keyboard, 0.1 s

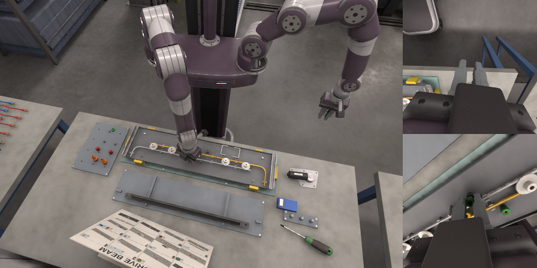R -72 952 422, -1 100 1, -81 -1 59, 17. L 521 853 580, -1 100 0, 92 1 -39, 16. Base. Camera 1015, -2 87 50, 100 2 0

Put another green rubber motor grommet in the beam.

R> x1 L> x1
